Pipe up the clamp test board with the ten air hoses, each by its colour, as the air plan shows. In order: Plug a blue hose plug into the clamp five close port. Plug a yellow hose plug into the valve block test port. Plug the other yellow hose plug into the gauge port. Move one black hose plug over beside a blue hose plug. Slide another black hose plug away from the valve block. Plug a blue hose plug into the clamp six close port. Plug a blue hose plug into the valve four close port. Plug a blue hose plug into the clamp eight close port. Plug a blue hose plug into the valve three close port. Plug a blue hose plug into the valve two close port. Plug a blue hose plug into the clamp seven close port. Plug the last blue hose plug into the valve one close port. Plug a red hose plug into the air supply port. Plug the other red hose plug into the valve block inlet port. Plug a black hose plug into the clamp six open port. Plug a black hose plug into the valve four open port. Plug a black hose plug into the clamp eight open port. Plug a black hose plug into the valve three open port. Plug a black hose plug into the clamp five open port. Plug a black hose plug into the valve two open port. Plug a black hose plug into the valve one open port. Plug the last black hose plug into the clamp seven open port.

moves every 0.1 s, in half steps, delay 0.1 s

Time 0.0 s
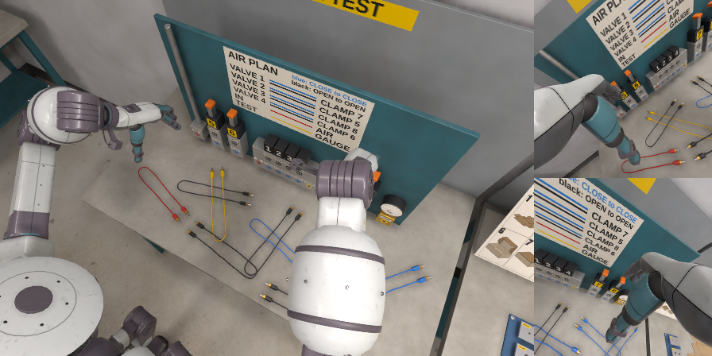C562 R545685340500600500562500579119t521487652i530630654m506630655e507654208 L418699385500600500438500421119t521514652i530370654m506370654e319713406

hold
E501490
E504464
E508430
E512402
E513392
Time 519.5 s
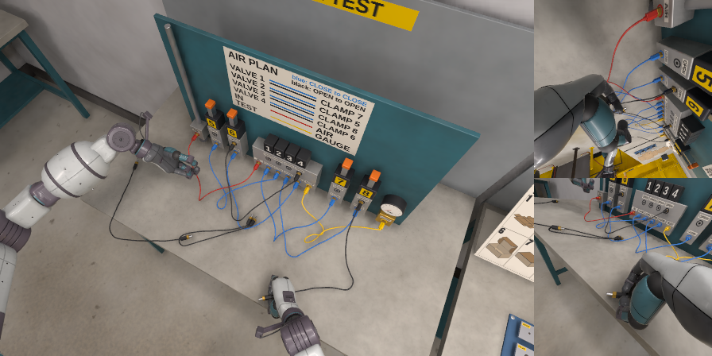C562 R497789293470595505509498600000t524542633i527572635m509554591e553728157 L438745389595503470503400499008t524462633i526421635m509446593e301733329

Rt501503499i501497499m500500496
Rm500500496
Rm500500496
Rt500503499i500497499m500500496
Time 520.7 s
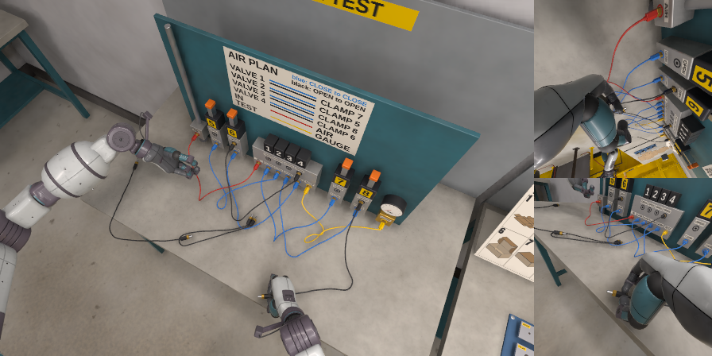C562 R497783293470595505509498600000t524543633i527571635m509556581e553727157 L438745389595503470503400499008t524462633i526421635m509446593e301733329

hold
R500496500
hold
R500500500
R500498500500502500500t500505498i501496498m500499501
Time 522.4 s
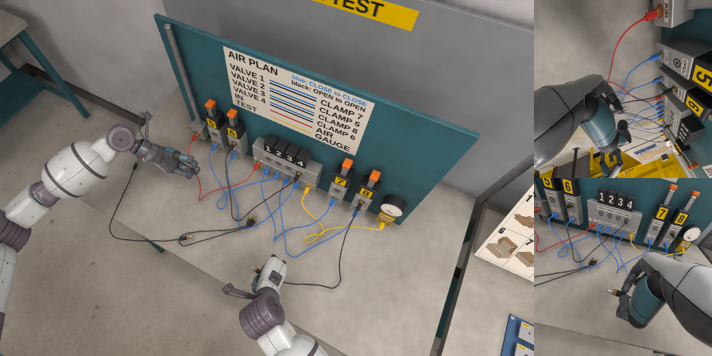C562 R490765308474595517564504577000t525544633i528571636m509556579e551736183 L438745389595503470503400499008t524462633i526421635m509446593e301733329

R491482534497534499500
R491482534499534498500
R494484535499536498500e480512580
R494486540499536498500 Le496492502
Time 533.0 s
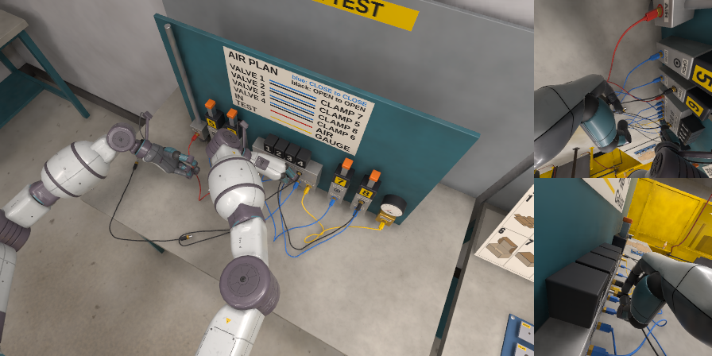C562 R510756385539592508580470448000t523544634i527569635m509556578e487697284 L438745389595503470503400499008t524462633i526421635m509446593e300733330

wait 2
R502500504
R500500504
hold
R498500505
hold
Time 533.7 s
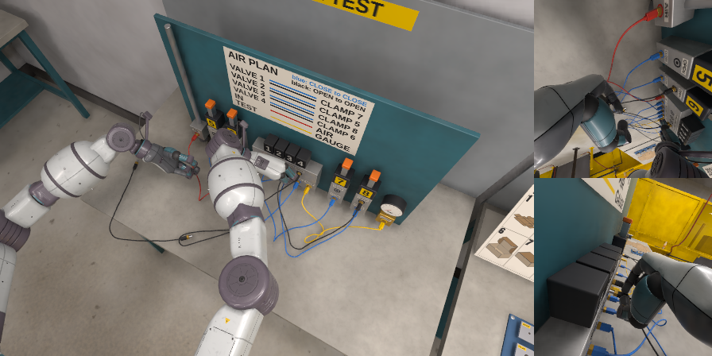C562 R510756385539592508580470448000t523544634i527570635m509556578e487697284 L438745389595503470503400498008t524462633i526421635m509446593e300733330

hold
hold
R500502500
R498502496
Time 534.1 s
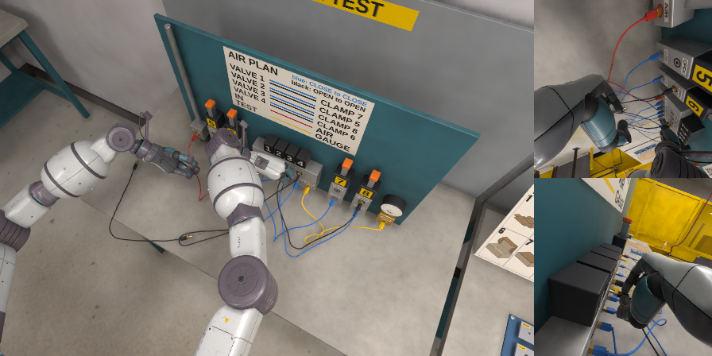C562 R509756385539592508580470448000t523544634i527570635m509556578e487697284 L438745389595503470503400498008t524462633i526421635m509446593e300733330

R498504496
hold
R500502500
hold
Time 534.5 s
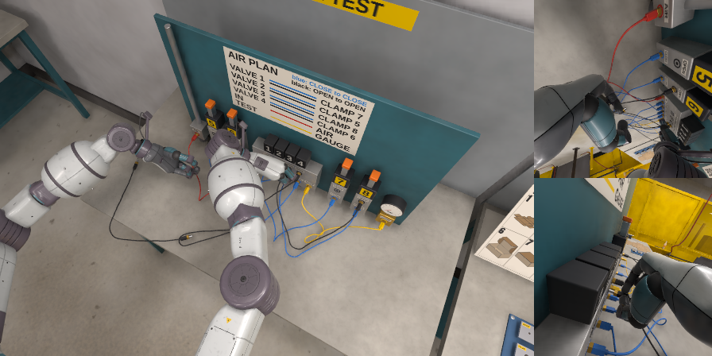C562 R509757385539592508580470448000t524544634i527569635m509556578e487698284 L438745389595503470503400499008t524462633i526421635m509446593e300733330

hold
R497500499
hold
R498500501
R502500504
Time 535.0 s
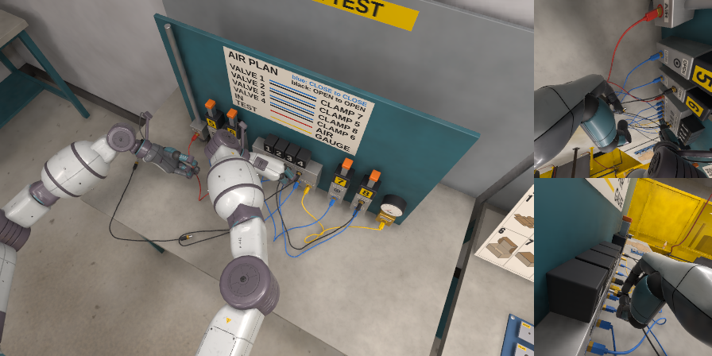C562 R509757385539592508580470448000t524544634i527569635m509556578e487698284 L438745389595503470503400499008t524462633i526421635m509446593e300733330

R502500508
R502502508
R501502506e495510503
R501502502
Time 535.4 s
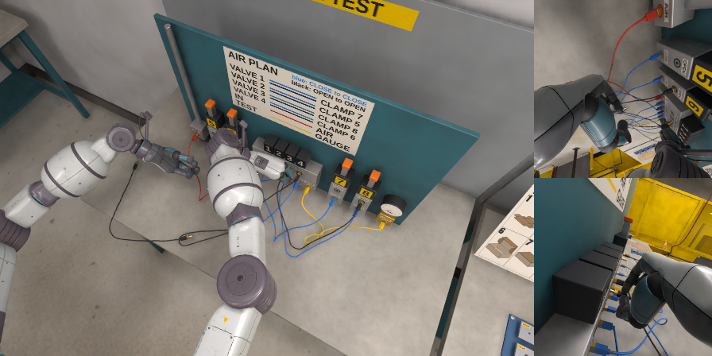C562 R509757386539592508580470448000t524544634i527570635m509556578e486699285 L438745389595503470503400498008t524462633i526421635m509446593e300733330

hold
hold
hold
R503500501502496499500t504512494i503489493m500500501
R504502503504492498500t505519491i504483489
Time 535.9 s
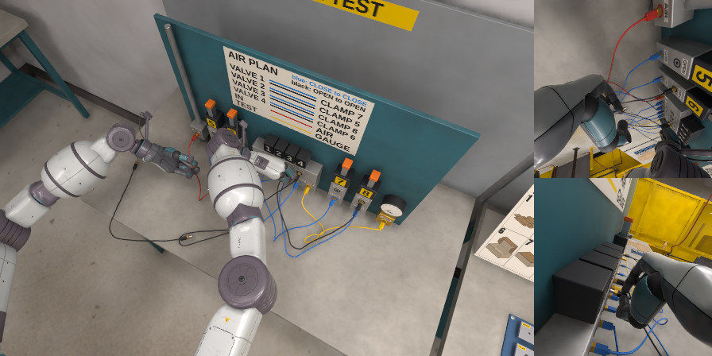C562 R509757386539592508580470448000t524544634i527570635m509556578e487699284 L438745389595503470503400498008t524462633i526421635m509446593e300733330

R506500503505488497500t505521489i504481487
R505498504505488497500i503479486
R508500510t505521489i505480487
R509500516
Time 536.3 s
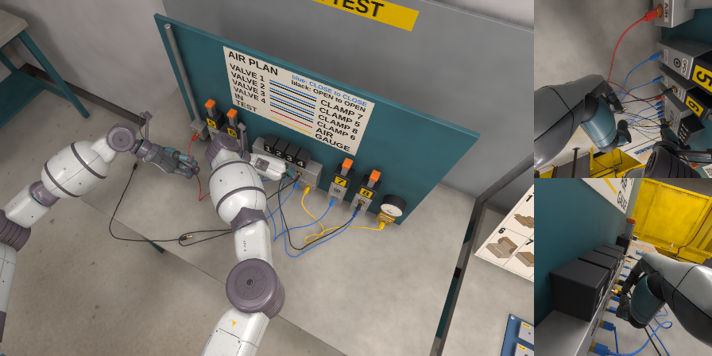C562 R510757386540590514583470453000t524544634i528570635m509556579e492698282 L438745389595503470503400498008t524462633i526421635m509446593e300733330

hold
hold
hold
hold
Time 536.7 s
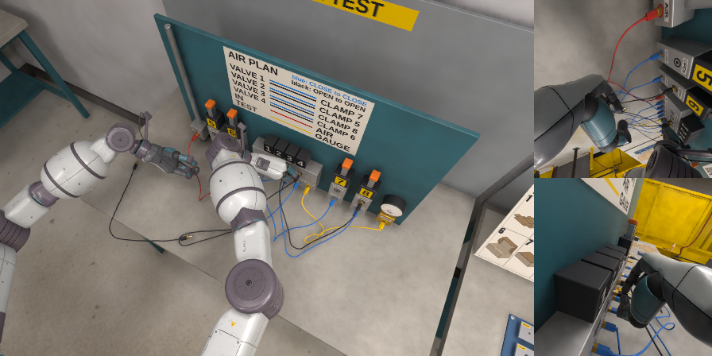C562 R511757387540590514583470453000t524545634i527570636m509556579e490699283 L438745389595503470503400498008t524462633i526421635m509446593e300733330

R508500510
R510498510
R509498513
R508500514
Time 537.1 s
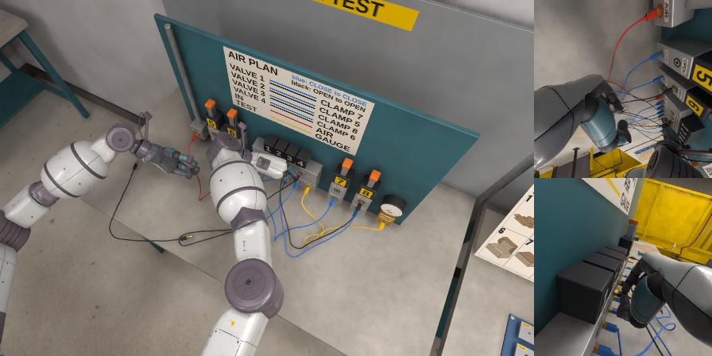C562 R511757388540590514583470453000t523545634i527570636m509556579e490699283 L437745389596503471503400498008t524462633i526421635m509446593e300733330

R509500516t504521488m500500499 L501502502
R509502516
R509502516
hold
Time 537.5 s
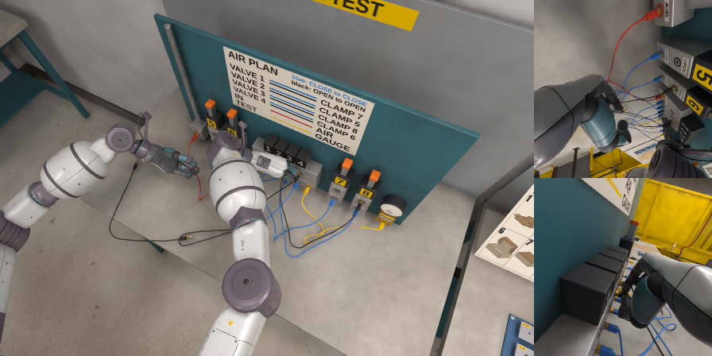C562 R511756389540590514583470453000t520545633i527571636m509556578e489699284 L437744388595503470503400498008t524462633i526421635m509446593e300733330

hold
hold
R506502506
R503502501
R501502497
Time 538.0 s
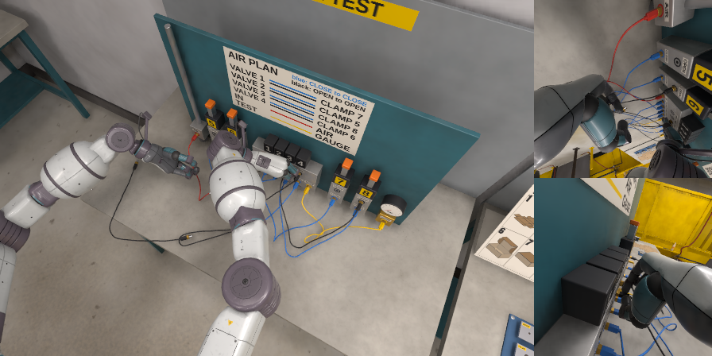C562 R511756389540590515583470453000t520545633i527571636m509556578e489699283 L437745389595503470503400498008t524462633i526421635m509446593e300733330

R499502494
hold
Rt505519490i504481488
Rt506521488i505479486
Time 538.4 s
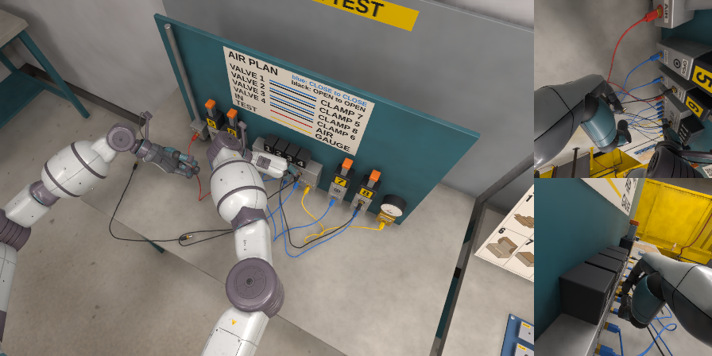C562 R511757388540590515583470453000t521545633i527570636m509556578e490699283 L438745389595503470503400499008t524462633i526421635m509446593e300733330

hold
Rt504516491i503484490
Rt501506497i501494497
Rt500499500i499500500
Ri499501500
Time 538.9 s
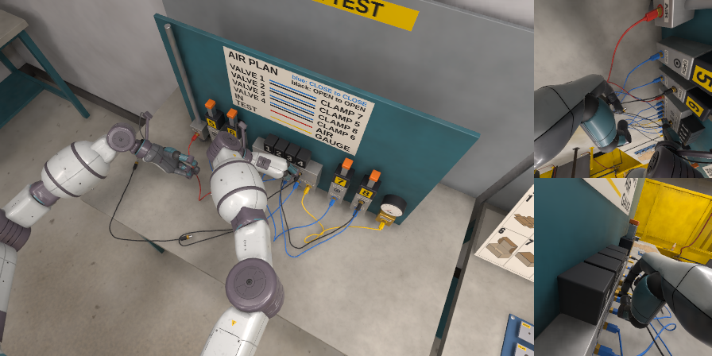C562 R511757388540590514583470453000t522545633i528571636m509556578e490699283 L438745389595503470503400499008t524462633i526421635m509446593e300733330

Rt500499500i500501500
Rt500499500i500502500
Rt499497500i499503500
Rt500492500i498508499m500499504
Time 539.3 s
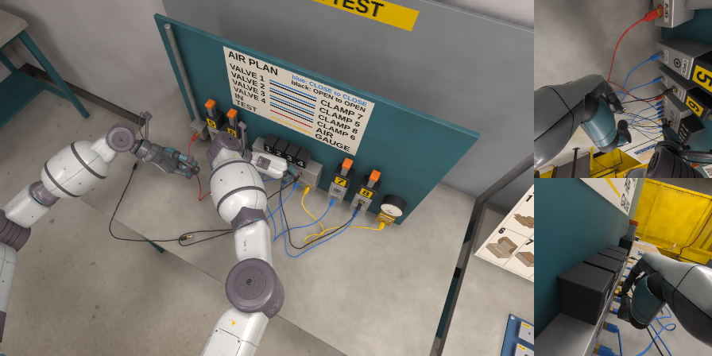C562 R511757388540590514583470453001t521543633i527573636m509556578e490699283 L438745389595503470503400499008t524462633i526421635m509446593e300733330

Rt502492500i499507499m500498508
Rt503496500i500504499m500499510
Rt502500500m500499509
Rt501502500m500500506
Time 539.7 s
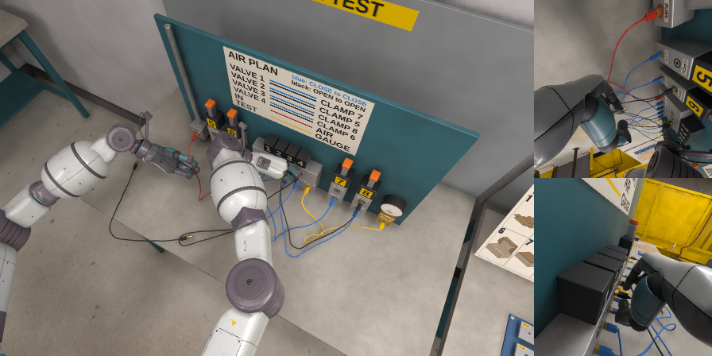C562 R511757388540590514583470453010t524536633i526579635m509554589e490699283 L438745389595503470503400499008t524462633i526421635m509446593e300733330

Rm500500504
Ri500499500
hold
R499498498
R494488497
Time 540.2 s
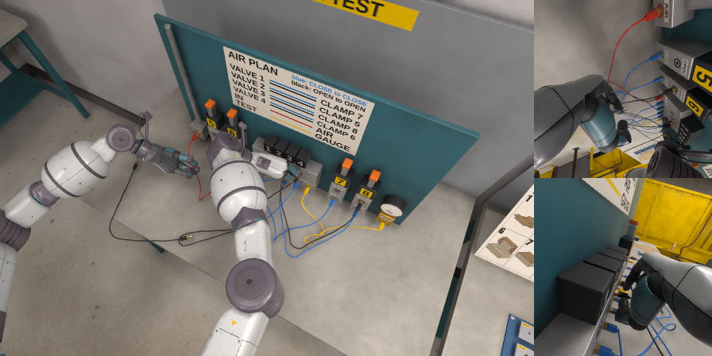C562 R511757388540590515583470453008t524538633i526578635m509554593e491699283 L438745389595503470503400499008t524462633i526421635m509446593e300733330

R487478493
R481470483
R476468472e526472486
R472468465
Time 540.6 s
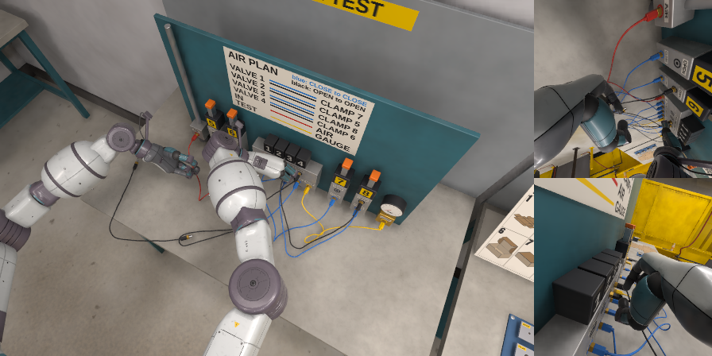C562 R508751385541590515583470453008t524538633i526578635m509554593e494695281 L438745389595503470503400499008t524462633i526421635m509446593e300733330

R472474465
R481486478498500501500e516484491
R492496490 Le500496500
hold
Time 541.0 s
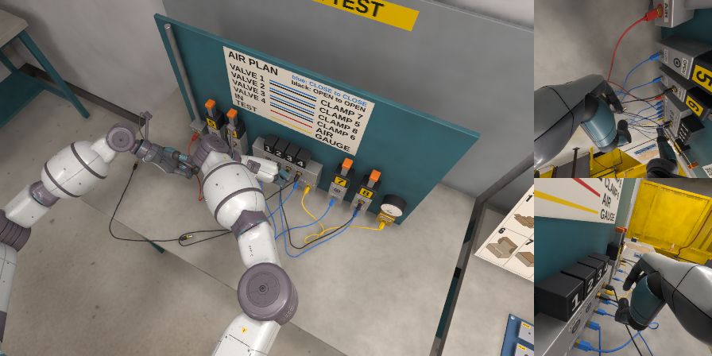C562 R504748380540590515583470454008t524538633i526578635m509554593e498692279 L438746389595503470503400499008t524462633i526421635m509446593e300734330

hold
R495502491502500508500 L483512498502498508500
R493496483506500515500 L466510500505496513500
R492492473509500525500 L445510500506494519500
